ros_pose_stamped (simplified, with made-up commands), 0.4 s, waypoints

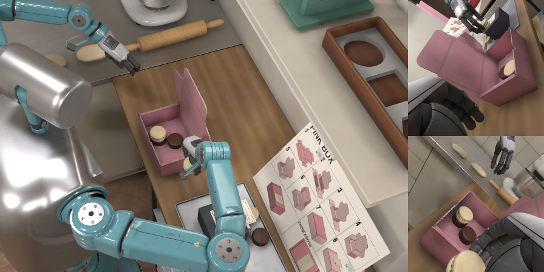R 398 -118 1054, 1 -1 -100, 21 98 0, 45, tips 15 16 124, 21 77 125, 4 76 125. L 409 291 1061, 30 -6 -95, -35 92 -17, 36, tips 15 -21 124, 21 -72 125, 4 -72 125. Base. Camera -64 -740 2353, 35 44 -83, 83 -55 6
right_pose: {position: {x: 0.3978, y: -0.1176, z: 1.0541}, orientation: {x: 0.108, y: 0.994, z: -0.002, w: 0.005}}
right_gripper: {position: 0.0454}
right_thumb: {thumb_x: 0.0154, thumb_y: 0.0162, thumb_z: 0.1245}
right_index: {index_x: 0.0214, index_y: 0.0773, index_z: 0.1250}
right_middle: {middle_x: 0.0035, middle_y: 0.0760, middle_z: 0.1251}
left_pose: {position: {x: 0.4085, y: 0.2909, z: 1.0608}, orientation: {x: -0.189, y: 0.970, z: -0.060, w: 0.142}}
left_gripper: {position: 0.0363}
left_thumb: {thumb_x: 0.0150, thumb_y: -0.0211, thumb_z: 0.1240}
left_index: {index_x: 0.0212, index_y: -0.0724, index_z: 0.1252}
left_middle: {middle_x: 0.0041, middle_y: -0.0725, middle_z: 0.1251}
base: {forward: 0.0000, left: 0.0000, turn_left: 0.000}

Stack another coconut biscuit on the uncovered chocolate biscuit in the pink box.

right_pose: {position: {x: 0.4324, y: 0.0255, z: 1.0376}, orientation: {x: 0.240, y: 0.971, z: 0.000, w: 0.004}}
right_gripper: {position: 0.0303}
right_thumb: {thumb_x: 0.0154, thumb_y: 0.0288, thumb_z: 0.1224}
right_index: {index_x: 0.0212, index_y: 0.0717, index_z: 0.1244}
right_middle: {middle_x: 0.0038, middle_y: 0.0693, middle_z: 0.1235}
left_pose: {position: {x: 0.4085, y: 0.2909, z: 1.0610}, orientation: {x: -0.189, y: 0.970, z: -0.060, w: 0.142}}
left_gripper: {position: 0.0364}
left_thumb: {thumb_x: 0.0149, thumb_y: -0.0211, thumb_z: 0.1240}
left_index: {index_x: 0.0216, index_y: -0.0731, index_z: 0.1256}
left_middle: {middle_x: 0.0041, middle_y: -0.0726, middle_z: 0.1250}
base: {forward: -0.0001, left: -0.0001, turn_left: 0.000}
